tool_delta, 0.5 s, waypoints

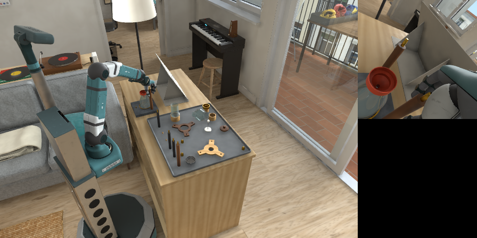R -233 931 1499, 0 100 3, 47 -3 88, 31, tips 14 22 124, 21 70 125, 4 65 125. Base. Camera 1094, -2 62 79, 100 4 0

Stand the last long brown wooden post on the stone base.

R500500497500500500511t501497500i500506500m500510500 B500500500
